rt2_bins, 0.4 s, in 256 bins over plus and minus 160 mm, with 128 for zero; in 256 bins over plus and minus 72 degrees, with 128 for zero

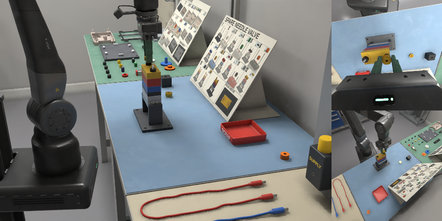R 358 131 209, 1 0 -100, -15 99 0, 26. Base. Camera 363 -1150 598, 3 91 -41, 100 -4 -1

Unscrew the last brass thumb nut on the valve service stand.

0 128 128 128 127 127 188 206 128 128 128
